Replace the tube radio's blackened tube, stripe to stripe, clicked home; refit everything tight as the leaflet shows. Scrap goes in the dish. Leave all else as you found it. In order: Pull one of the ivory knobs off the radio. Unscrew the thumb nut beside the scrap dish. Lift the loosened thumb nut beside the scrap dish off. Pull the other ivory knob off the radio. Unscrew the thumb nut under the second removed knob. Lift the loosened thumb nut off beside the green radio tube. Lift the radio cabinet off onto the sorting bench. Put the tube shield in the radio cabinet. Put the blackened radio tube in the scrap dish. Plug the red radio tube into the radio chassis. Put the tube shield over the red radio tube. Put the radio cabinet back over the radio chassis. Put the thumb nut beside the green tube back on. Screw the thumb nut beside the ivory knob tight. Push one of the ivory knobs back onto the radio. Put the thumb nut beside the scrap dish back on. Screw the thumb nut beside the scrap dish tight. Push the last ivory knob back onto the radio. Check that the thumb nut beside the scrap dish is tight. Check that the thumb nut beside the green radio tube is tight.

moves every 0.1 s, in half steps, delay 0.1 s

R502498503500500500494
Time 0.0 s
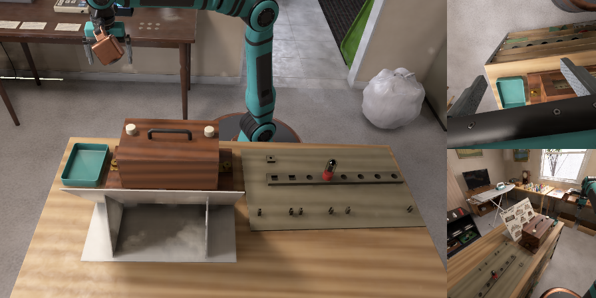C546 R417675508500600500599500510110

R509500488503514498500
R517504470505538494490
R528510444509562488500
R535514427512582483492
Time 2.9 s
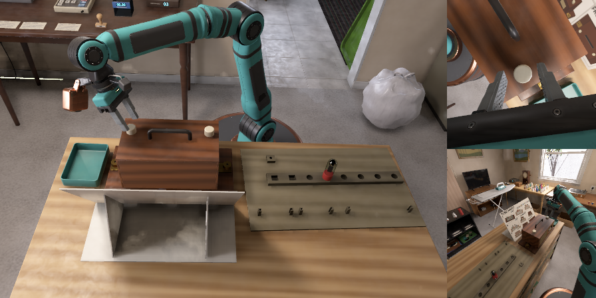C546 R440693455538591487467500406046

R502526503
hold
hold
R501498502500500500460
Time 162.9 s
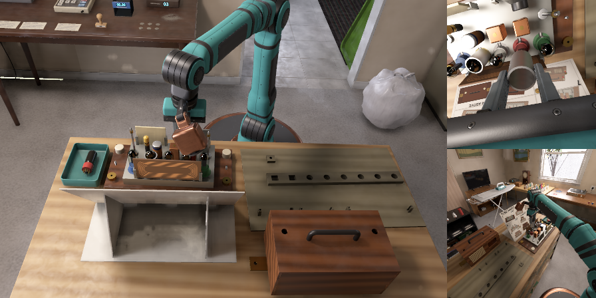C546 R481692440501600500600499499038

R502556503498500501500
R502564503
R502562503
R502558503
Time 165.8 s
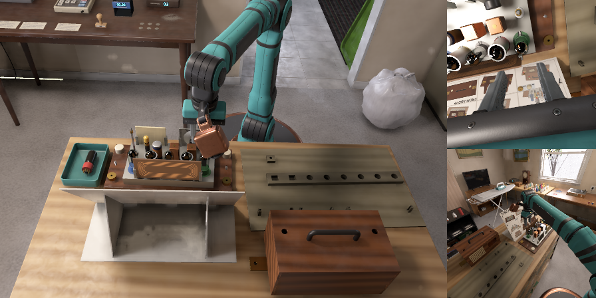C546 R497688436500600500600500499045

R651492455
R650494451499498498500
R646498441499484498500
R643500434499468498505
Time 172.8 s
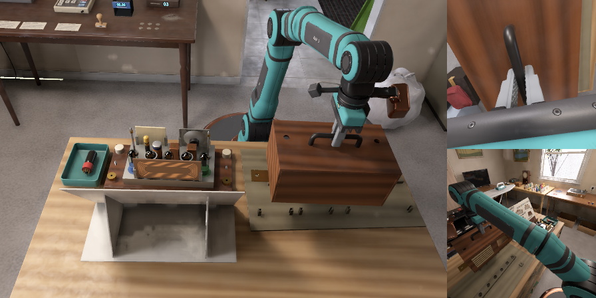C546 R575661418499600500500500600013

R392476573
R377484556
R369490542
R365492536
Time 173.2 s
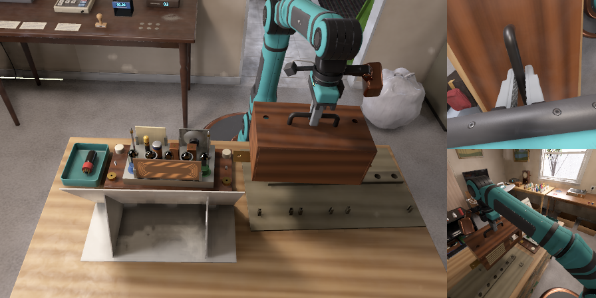C546 R559658430500600500501500600013

R363494534
R363494534
R364494531
R364494531
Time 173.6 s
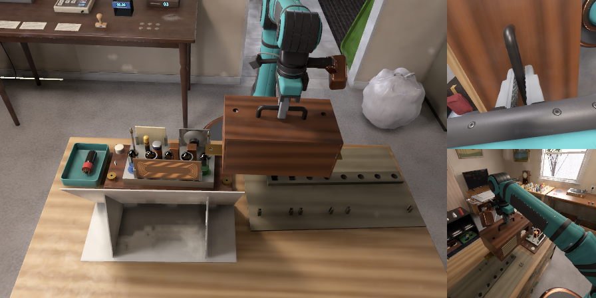C546 R539658435500600500501500600013

R364494531
R362494533
R362494533
R362492533
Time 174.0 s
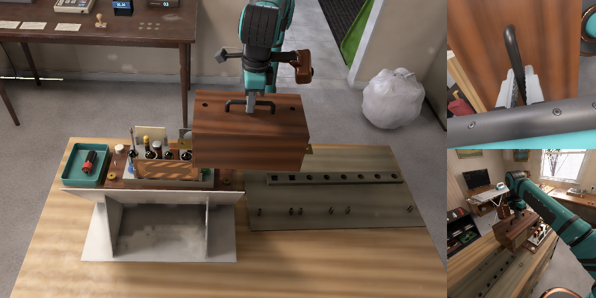C546 R521658438501600500501500600013

R364494531
R365494533
R365494533
R364494531
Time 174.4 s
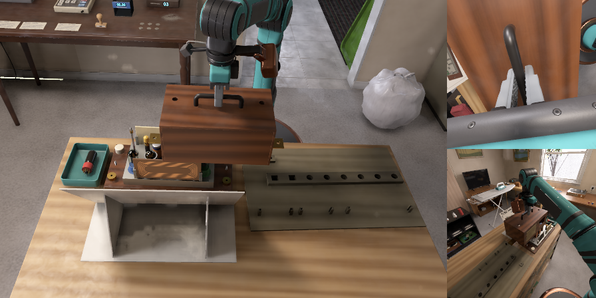C546 R501658443501600500501500600013

R364494531
R367494532
R383494530
R405494523
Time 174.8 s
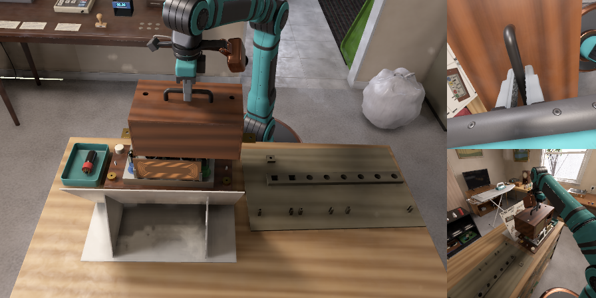C546 R478658448501600500501500600013

R438494517
hold
hold
hold
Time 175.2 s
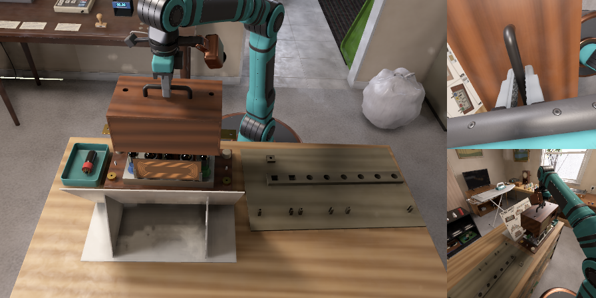C546 R468658450500600500501500600013

hold
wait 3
R504494502
R507494502
hold
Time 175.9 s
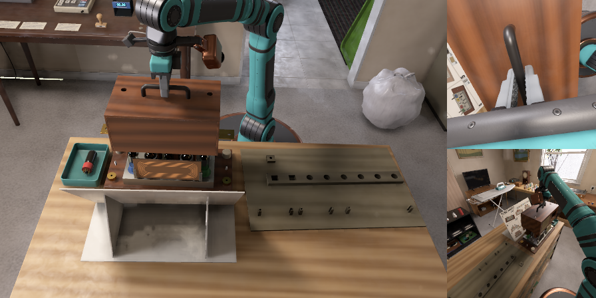C546 R468658450500600500501500600013

hold
R502492503
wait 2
R502514503
R501538504
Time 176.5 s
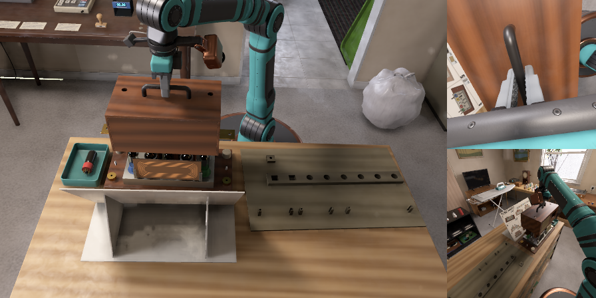C546 R468658450500600500501500600013

R501562504
R501576504
R502584503
R504588505
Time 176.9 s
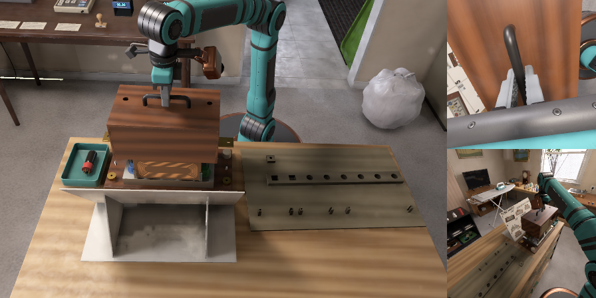C546 R468668450500600500501500600013

R504588505
R502588503
R502576503
R502562503
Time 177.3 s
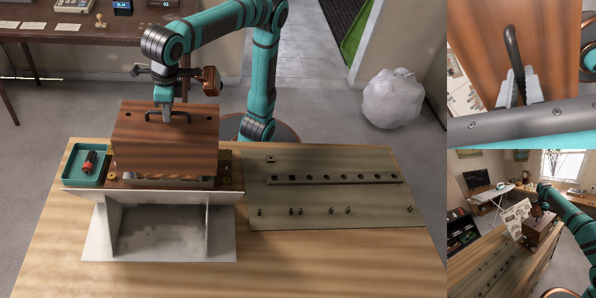C546 R468682450500600500501500600013

R502548503
R502540503
R502534503
R504532502
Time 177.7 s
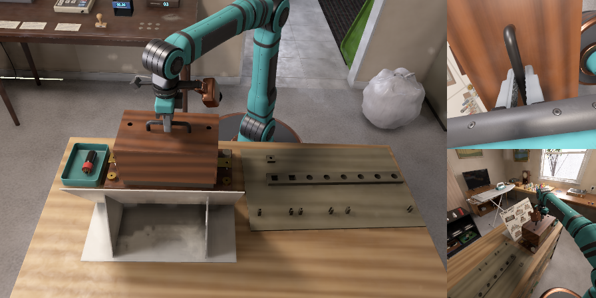C546 R468692451500600500501500600013

R504530502
R504530502
R501520502
hold
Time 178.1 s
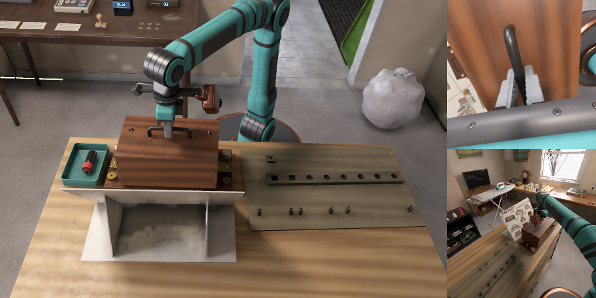C546 R468697450500600500501500600013

hold
hold
R502498503500498500533
hold
hold
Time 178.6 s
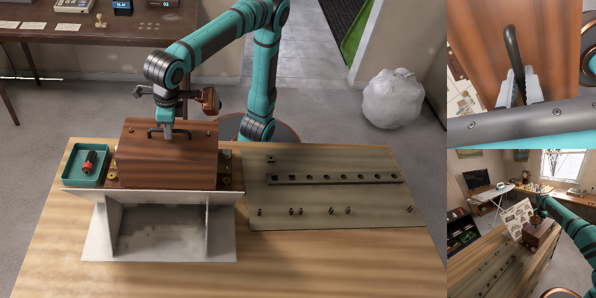C546 R468698451500600500501500600028

R501500502500500500500
hold
hold
hold
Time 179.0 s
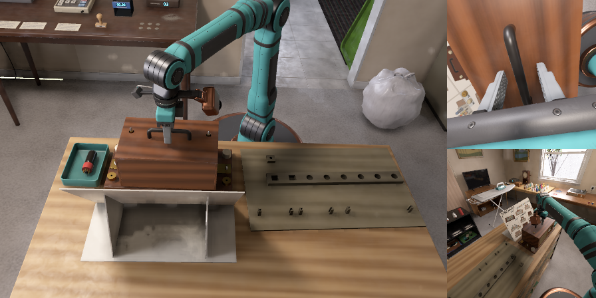C546 R468698450500600500501500600046

R506470501
R514444499500500503500
R552436489501500514500
R595444477500500527500
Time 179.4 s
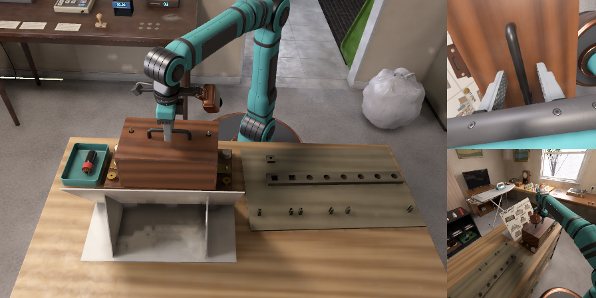C546 R469693450499600500501500600046

R635462467501500539500
R656472461499500546500
R662480460499500548500
R662488460499500548500
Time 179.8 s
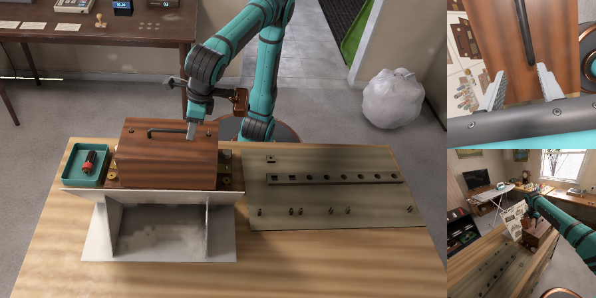C546 R490688444477597501501499600046

R649514459499500543500
R630546461499500538500
R589588469499500526500
R551620477499500516503
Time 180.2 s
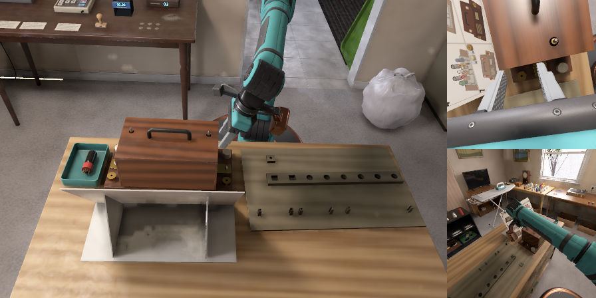C546 R509691439458591501502499600046

R518642484
R502648489500498500496
R497630492
R496604495
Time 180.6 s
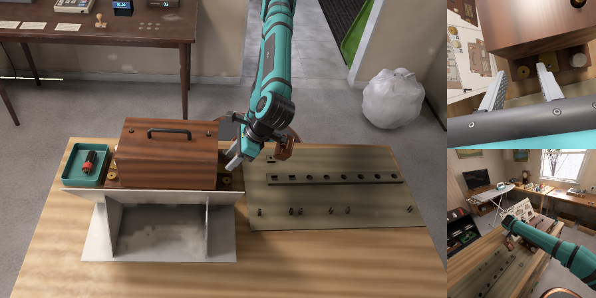C546 R513712436454589501502499600045

R499566498499500498500
hold
hold
hold
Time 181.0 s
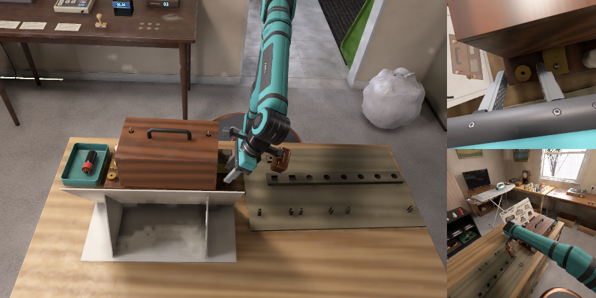C546 R512723435454589501502500600045

hold
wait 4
R498514501500500500503
R498530501500500500496
R498544501
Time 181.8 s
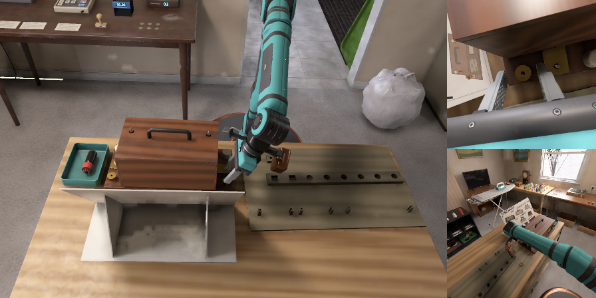C546 R512724435455589501502500600048

R501546502
R501534502
hold
hold
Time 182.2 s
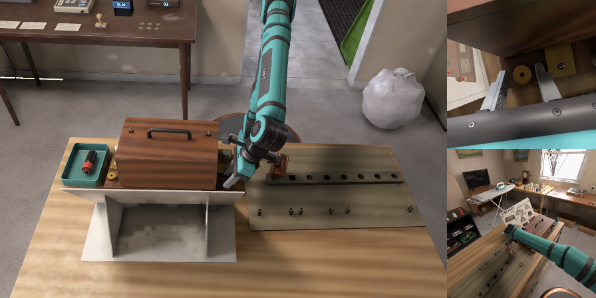C546 R512730435454589501502500600041

R501500502500500500460
hold
hold
hold
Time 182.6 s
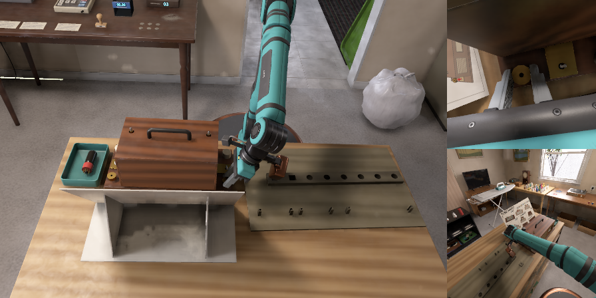C546 R512731435454589501502499600025

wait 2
R502478506
R507460512
R520454537
R532464563
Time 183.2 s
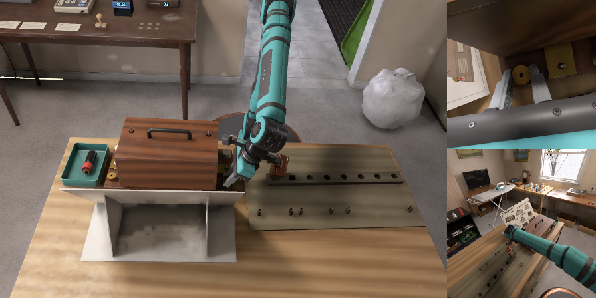C546 R512729435455589501502500600025

R539478576
R537488570
R526494548
R515498526
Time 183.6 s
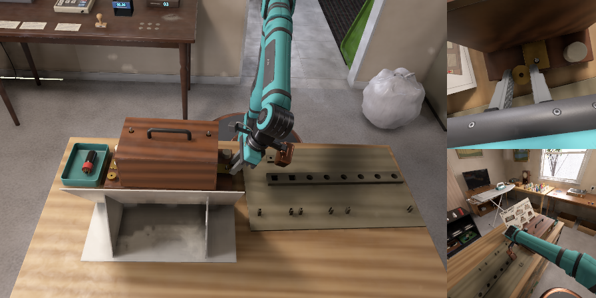C546 R518725446454589501501500600025

hold
R502498506
hold
hold
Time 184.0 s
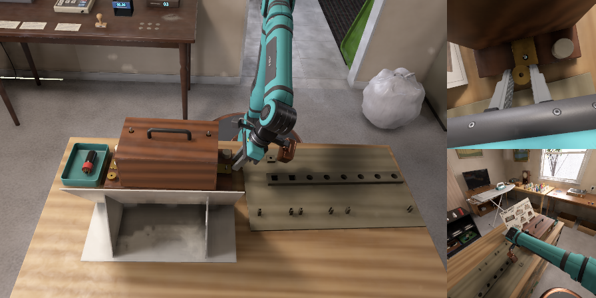C546 R519725448455589501502499600025

hold
hold
R500498503
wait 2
R483498508
R470498513
R459500515
R462502516
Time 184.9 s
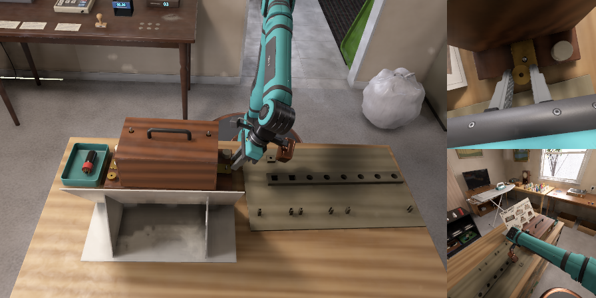C546 R517725449455589501502500600025

R471504511
R483508508
R492512503
R498514501
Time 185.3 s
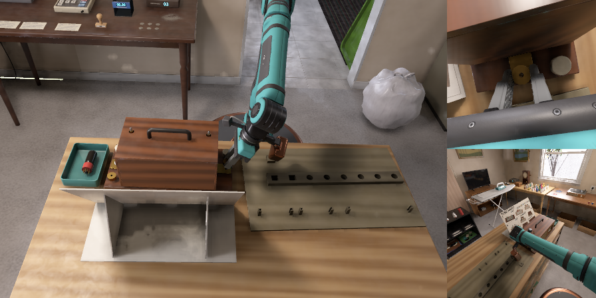C546 R512726450455589501502499600025

hold
R500506503
R500502503
hold
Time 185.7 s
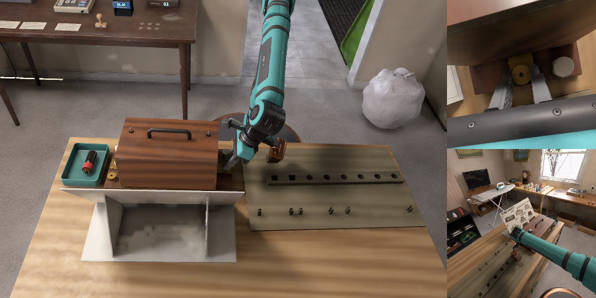C546 R512728450455589501502499600025

hold
R500498503500470500500
R500500500500438500500
R500500500500406500500
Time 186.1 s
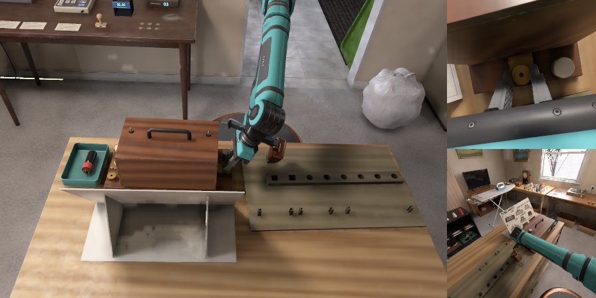C546 R512728450455589499496499600025

R500498500497390500500
R501500502498396501500
R501502502497416502500
R500502500500464503500
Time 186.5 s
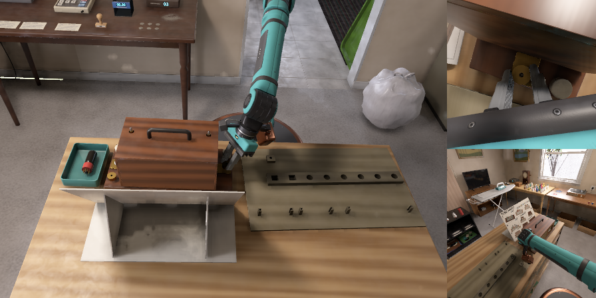C546 R512729450463589475446501584025

R497502500501522502500
R495500496500572500500
R495500496500606500500
R495500496500626500500
